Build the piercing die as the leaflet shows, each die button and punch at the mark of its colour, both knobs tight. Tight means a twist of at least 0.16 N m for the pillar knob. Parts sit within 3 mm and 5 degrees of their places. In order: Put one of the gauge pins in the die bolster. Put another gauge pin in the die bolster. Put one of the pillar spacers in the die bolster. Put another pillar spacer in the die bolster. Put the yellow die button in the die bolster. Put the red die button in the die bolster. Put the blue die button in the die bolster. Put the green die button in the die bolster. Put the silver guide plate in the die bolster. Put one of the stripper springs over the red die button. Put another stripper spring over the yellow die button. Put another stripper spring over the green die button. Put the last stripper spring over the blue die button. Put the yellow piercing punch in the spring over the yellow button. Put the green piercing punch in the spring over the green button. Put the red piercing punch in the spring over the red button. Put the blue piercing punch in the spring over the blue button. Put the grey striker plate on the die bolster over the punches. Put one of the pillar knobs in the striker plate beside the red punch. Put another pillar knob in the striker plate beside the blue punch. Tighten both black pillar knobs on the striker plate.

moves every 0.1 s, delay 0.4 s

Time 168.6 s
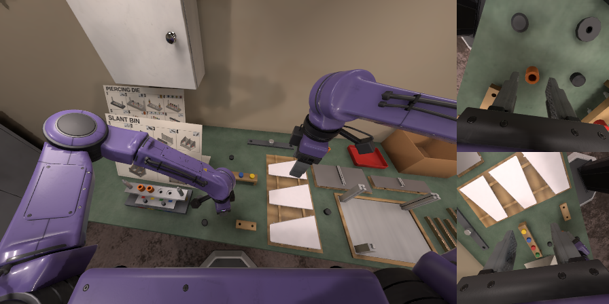C552 R549593310501600500462500408056e620542266 L494660301500600500480500598044e423560306 E500552

L500501500
hold
hold
L500500500499499500460
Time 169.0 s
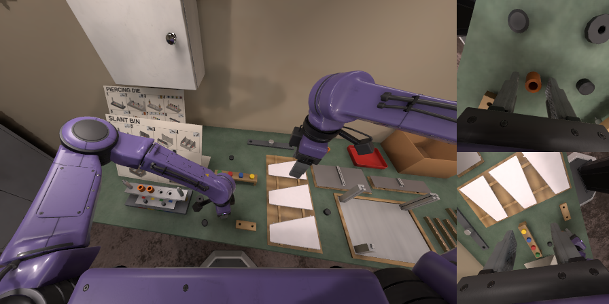C552 R549594310500600500462500408056e620543266 L494666300500600500480500598044e425565307 E500552

L500500500499499500460
L500500500500500500468
hold
L500497500
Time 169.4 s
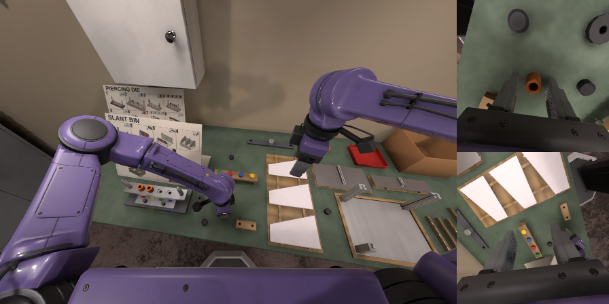C552 R549593310501600500462500408056e620542266 L494666300500600500480500598044e424565307 E500552

L500492500
L500486500
L500480500
L500478500
